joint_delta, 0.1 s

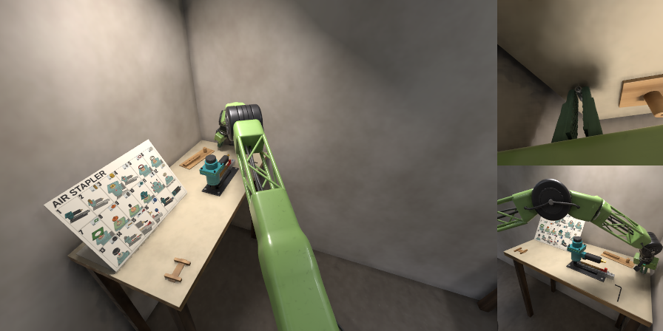R joints 10 66 51 18 43 -57, 1221 -145 2, 39 15 -91, -57 82 -11, 9. Torso joints 588. Base. Head -23 35. Camera 21 160 707, 75 -32 -57, -39 -92 0

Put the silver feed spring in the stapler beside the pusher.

R500499501500500500491 B500500500
